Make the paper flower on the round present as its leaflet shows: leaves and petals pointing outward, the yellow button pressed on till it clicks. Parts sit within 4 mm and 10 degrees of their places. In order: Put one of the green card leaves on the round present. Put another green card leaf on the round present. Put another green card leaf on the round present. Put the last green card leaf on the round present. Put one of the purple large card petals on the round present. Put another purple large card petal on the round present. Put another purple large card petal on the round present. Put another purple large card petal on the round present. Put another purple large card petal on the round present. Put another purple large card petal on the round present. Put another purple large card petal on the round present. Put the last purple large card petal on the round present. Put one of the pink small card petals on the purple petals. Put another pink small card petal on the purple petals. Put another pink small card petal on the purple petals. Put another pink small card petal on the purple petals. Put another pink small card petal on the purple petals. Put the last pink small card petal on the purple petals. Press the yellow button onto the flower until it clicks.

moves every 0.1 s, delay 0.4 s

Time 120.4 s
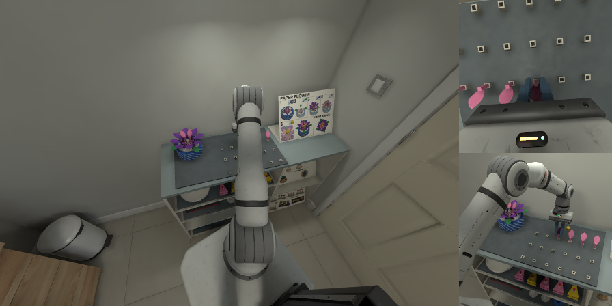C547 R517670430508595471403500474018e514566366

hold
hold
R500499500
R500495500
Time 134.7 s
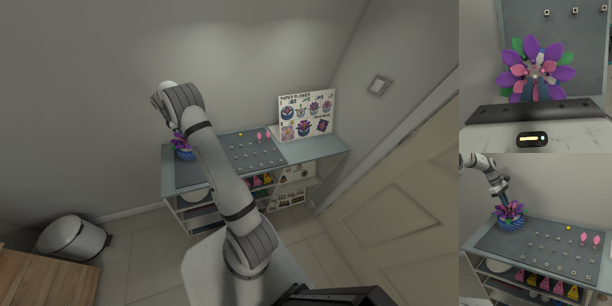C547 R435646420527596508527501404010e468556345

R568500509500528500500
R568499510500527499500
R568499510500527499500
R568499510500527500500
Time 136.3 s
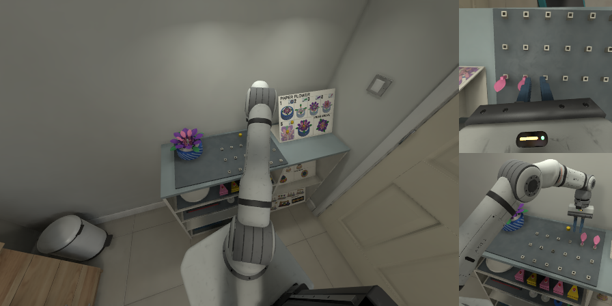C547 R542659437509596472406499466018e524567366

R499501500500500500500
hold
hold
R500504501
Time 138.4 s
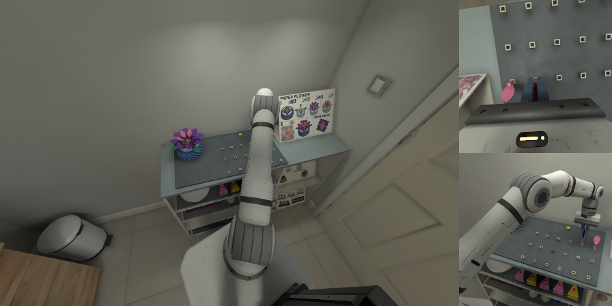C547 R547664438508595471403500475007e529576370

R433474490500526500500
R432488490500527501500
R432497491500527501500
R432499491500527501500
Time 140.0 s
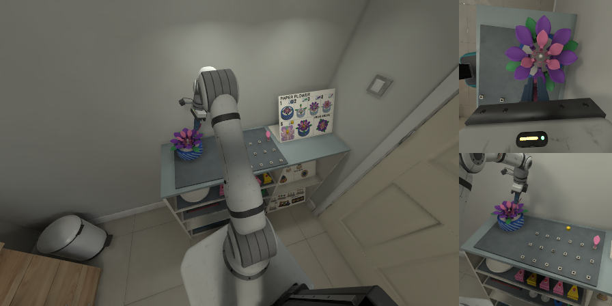C547 R447640423475596488457500590007e492549350

hold
hold
R500500500
hold
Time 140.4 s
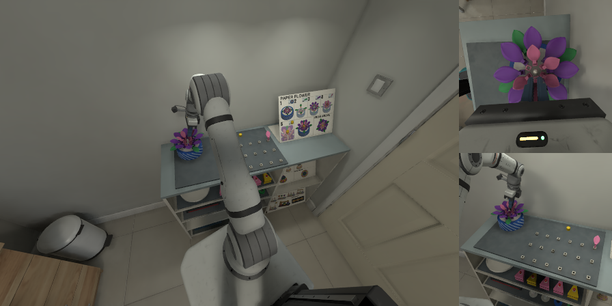C547 R439650422474596491467500594007e486552350

hold
R500502500501501500500
R500504500
R500505499
R500506499
R500506500
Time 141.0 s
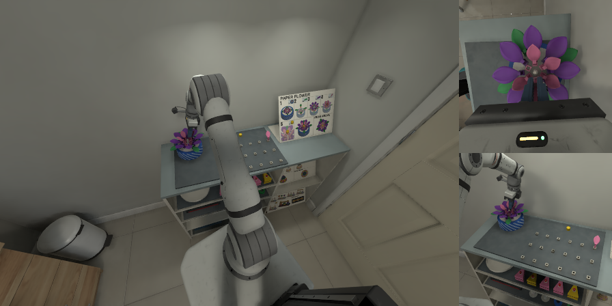C547 R439650422474596491467500594007e486552351

R500506500
R500505500
R500504500
R500502500500500500514
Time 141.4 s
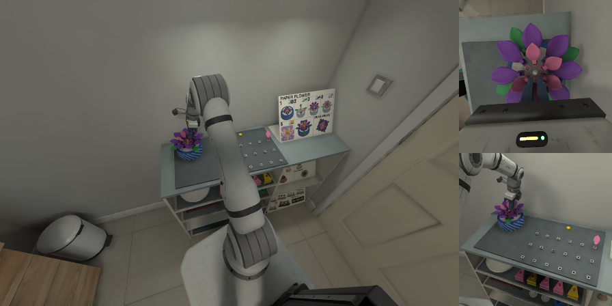C547 R439653422474596492468499595007e485553351

R500500500500500500503
hold
hold
R501500500
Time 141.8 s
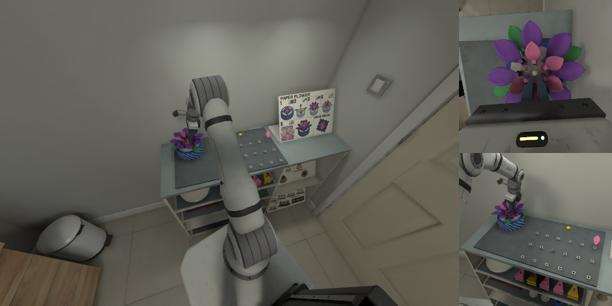C547 R439655422474596492468499595007e485554352

hold
hold
hold
hold
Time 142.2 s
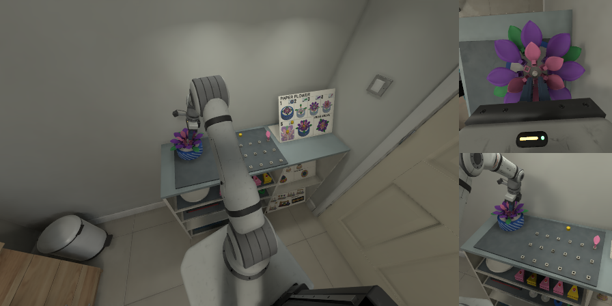C547 R439655422474596492468499595010e485554352

R500495500
R501488500
R505477501500498500500
R512470502500495500500
R527474504500490500500
R542484506500486500508
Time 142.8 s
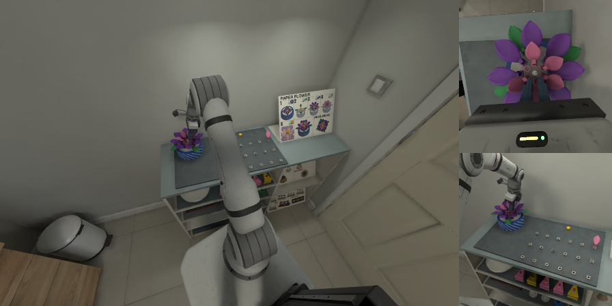C547 R439654422474596492468499595010e485553351

R555494508499482500500
R562498509499479500500
R565500509499477500500
R566500510500477500500
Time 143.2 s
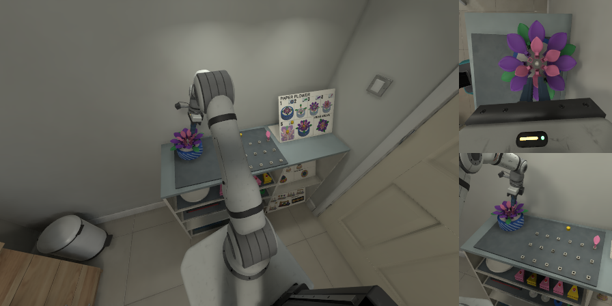C547 R447643424475596489458499591010e489550350

R566500510500477500500
R566500510500477500500
R566501509499477500500
R566500509499477500500
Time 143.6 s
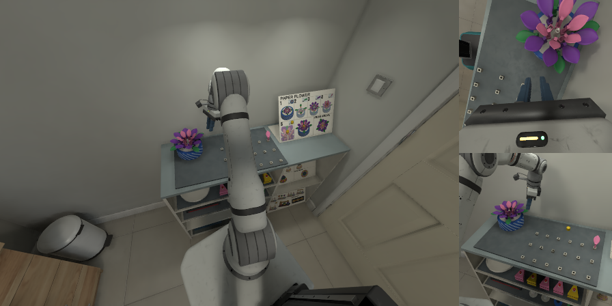C547 R472642427479596481433500574018e499551353

R566500510500477499500
R566500510500477499500
R565503510500477500500
R566507510500478500500
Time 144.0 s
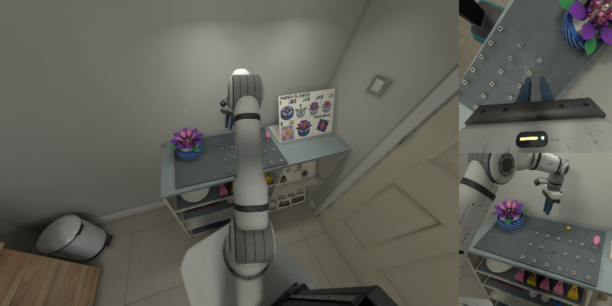C547 R500643432485596475413499548018e510555358

R566517509500478499500
R565527509500477499500
R561536510500478500500
R556541509500481500500
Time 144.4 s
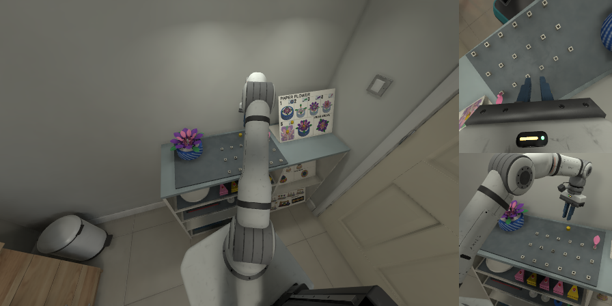C547 R527643436494596472402499517018e521561363

R542540506500485499500
R527535504500490499500
R512523503501495499500
R504513501
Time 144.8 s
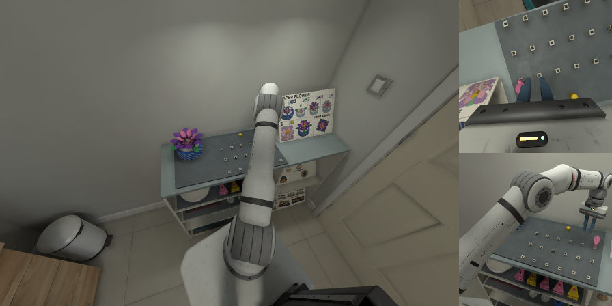C547 R554655440503596471401499486018e532574368

R501505500
R500502500
hold
hold
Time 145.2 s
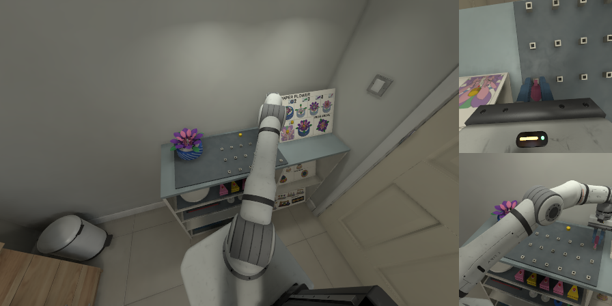C547 R564667442507596472403500474018e538585372

R499503501
R499507502499500500500
R500508501
R500505501500500500482
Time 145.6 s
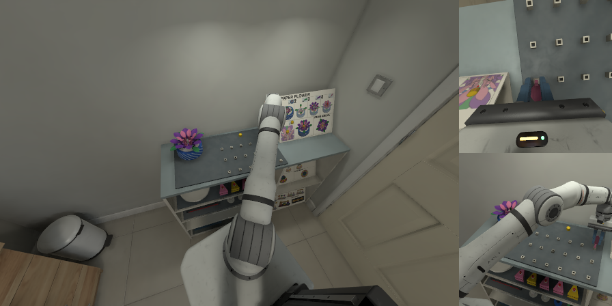C547 R564668442508596472403500474018e538585372

hold
hold
hold
hold
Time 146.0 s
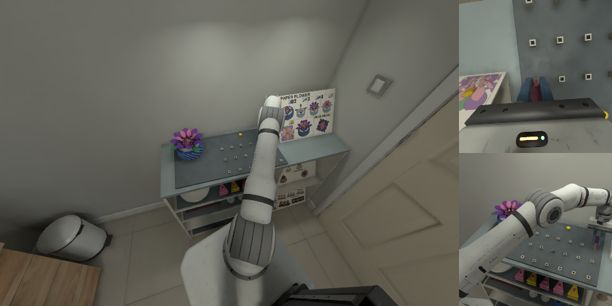C547 R564671442508595471403500474018e538588373

hold
hold
R500496500
R500489500500499500500
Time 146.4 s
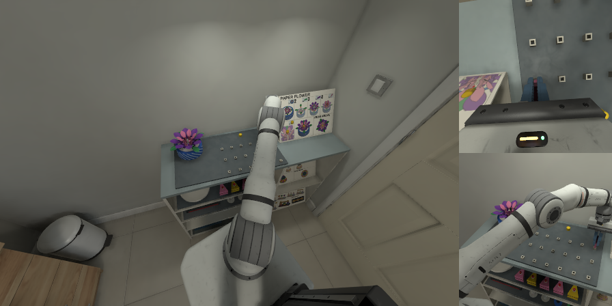C547 R564671443508596471403500474007e538588373

R498475500500498500500
R493462499500496500500
R481453496500489500500
R467451493500481500500
R452450491500472500500
R442454489500466500500
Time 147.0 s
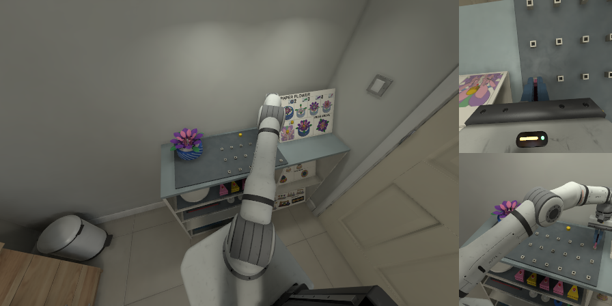C547 R563666443508596471404500473007e537586372

R437465488500463500500
R436478487500462500500
R435490488499461501500
R435497488499461501500
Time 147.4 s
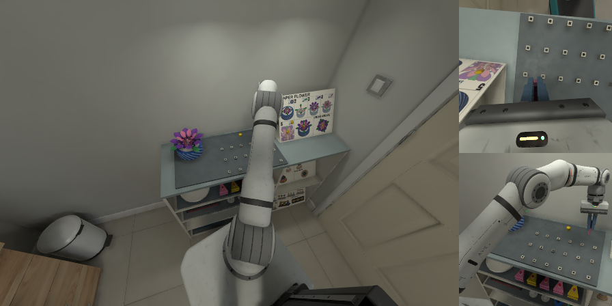C547 R551647440515596475414500449007e528568366

R435500487500462501500
R435500487500462501500
R436499487500462501500
R435500488500462501500
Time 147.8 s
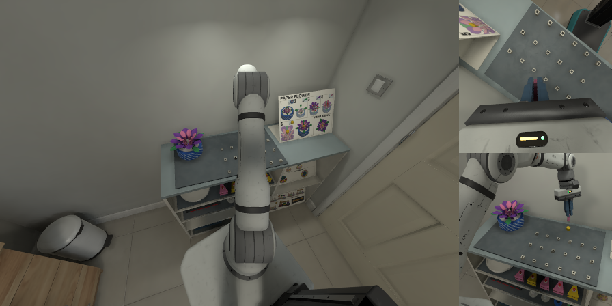C547 R524636435526596487454500411007e512551355

R435500488500462501500
R435500488500461501500
R436500488500461501500
R436499488500462501500
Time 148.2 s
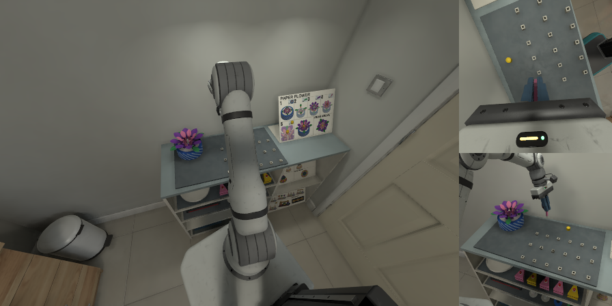C547 R497636429529596502508500400007e499543345

R435501487500462501500
R436503488500462501500
R443512489500466501500
R452521491500471501500
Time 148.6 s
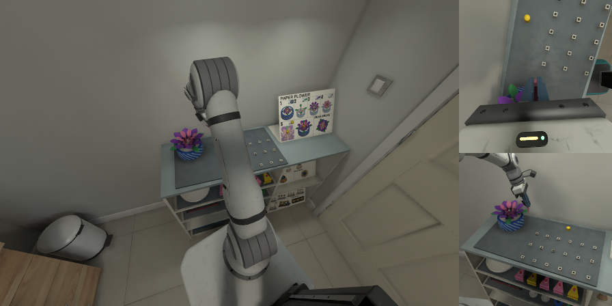C547 R470636424523596517560500420007e489539337

R467528494499480500500
R481529496499489500500
R493523499500495501500
R499513500
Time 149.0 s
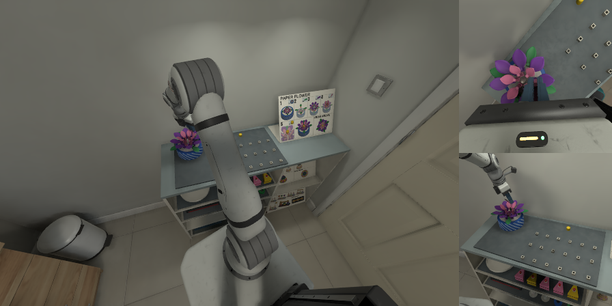C547 R444638419511596527592500461007e481539333

hold
R500501499
R500500500
hold
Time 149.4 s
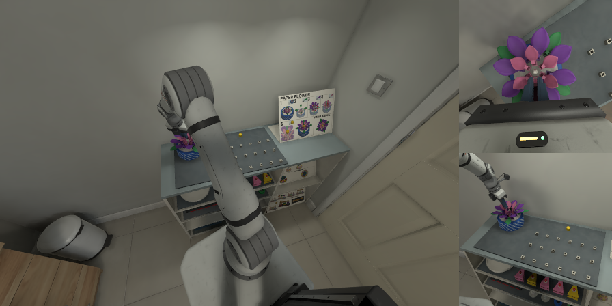C547 R434649417506596528598500481007e476543336

hold
hold
R500501499
R500503500
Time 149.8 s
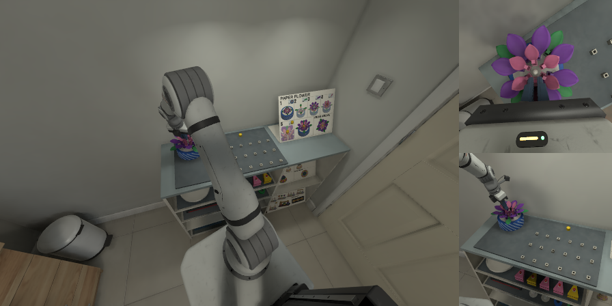C547 R434650417505596528598500481007e476544336

R500505500499500500500
R500505500
R500505500
R500505500
R500506500
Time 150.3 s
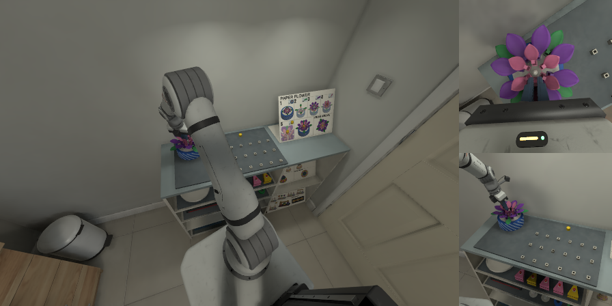C547 R434651417505596528598500481007e475544336

R500506500
hold
R500501500500500500514
R500500500500500500503
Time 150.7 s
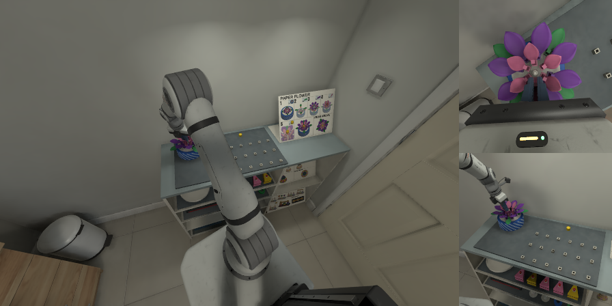C547 R434654417505596527598500481007e475545337

hold
hold
hold
hold
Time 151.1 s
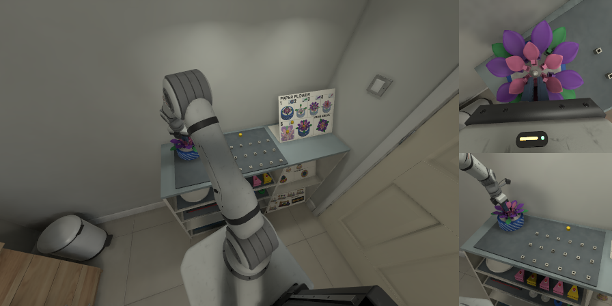C547 R434655417505596527598500481009e475546338

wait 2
R501494500
R502487500500501500500
R506476502500503500500
R512470506499507500500
R526474514498515501500
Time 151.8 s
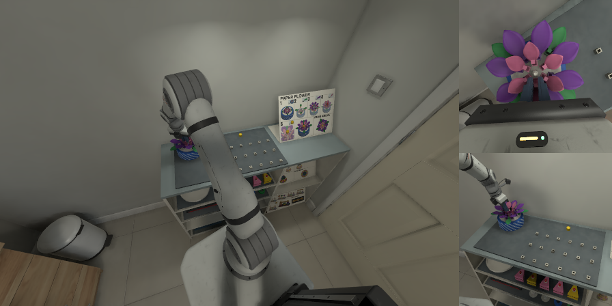C547 R434655417505596527598500481010e474546338

R541486520496522501526
R553495526495528502500
R559499528495532503500
R562500529495533503500
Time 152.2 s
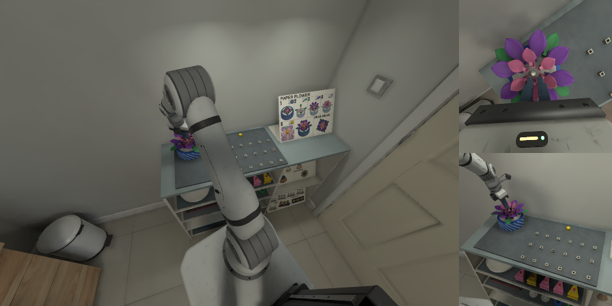C547 R436646418506596527597500476010e477543336

R562500529496533504500
R562505530496533504500
R562512529497534505500
R561524529498534505500
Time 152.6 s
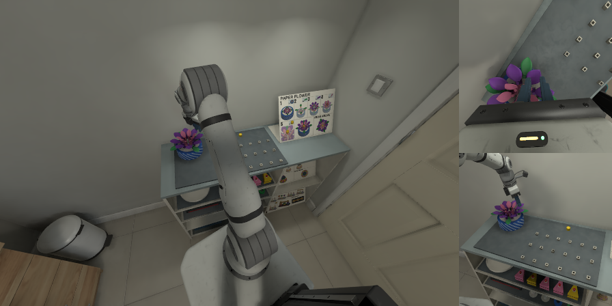C547 R457643428511598517581500442022e485545343

R561534529498533505500
R560541529499532505500
R558543528500531505500
R547540522501525504500
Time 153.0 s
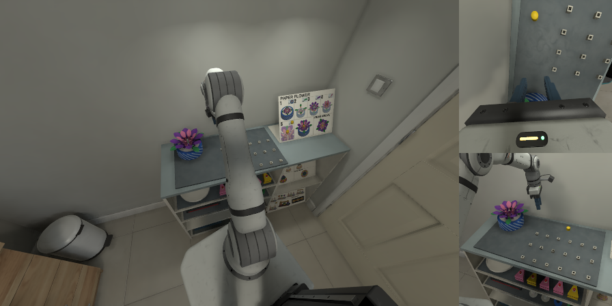C547 R482645441510599505545500411036e497552354

R535535516501518503500
R519524509501511502500
R508514504
hold
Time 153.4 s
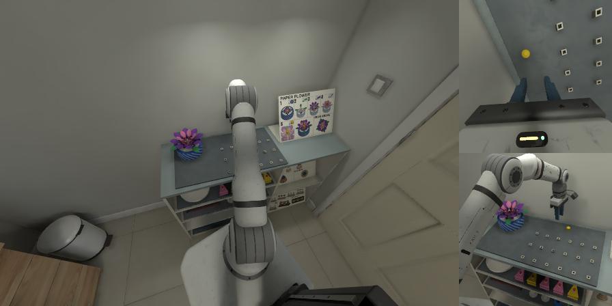C547 R507661453503600500499500400036e510568367

R500501501
R500499501500500500500
hold
hold
